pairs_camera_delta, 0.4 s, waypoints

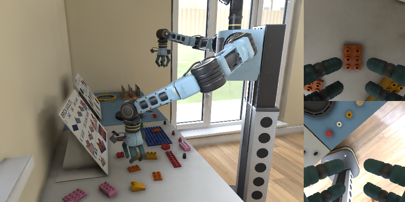R 75 -224 1526, 2 96 27, 43 -25 87, 22, tips 19 -19 109, 19 19 109, -19 20 109, -19 -20 109. L -72 243 907, 1 96 27, -42 -24 88, 28, tips 19 22 109, 19 -22 109, -19 -22 109, -19 22 109. Base. Camera 511, -1 -96 -27

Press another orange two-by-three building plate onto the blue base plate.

R: position x=+0 y=+0 z=+0 grip=+1 thumb thumb_x=+0 thumb_y=+0 thumb_z=+0 middle middle_x=+0 middle_y=+0 middle_z=+0 ring ring_x=+0 ring_y=+0 ring_z=+0 | L: position x=-1 y=+33 z=+5 rotation rx=+0.0 ry=+0.4 rz=+0.2 grip=+1 thumb thumb_x=+0 thumb_y=+1 thumb_z=+0 index index_x=+0 index_y=+0 index_z=+0 middle middle_x=+0 middle_y=+0 middle_z=+0 ring ring_x=+0 ring_y=+0 ring_z=+0 | base forward=+0 left=+0 turn_left=+0.0
